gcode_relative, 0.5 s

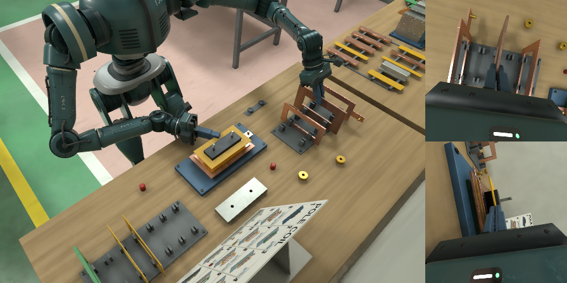R 451 14 66, 86 51 -1, 1 0 100, 1. L 592 379 105, 50 0 -87, -1 -100 0, 5. Base. Camera 941 -453 868, -46 43 -78, 67 75 1

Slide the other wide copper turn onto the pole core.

T1 G91 G1 X0.1 Y0.5 Z-5.2 A-1.2 B5.3 C-0.1 S16.3
T2 G91 G1 X-1.7 Y-3.4 Z77.3 A0.6 B-0.6 C-0.7 S0.0
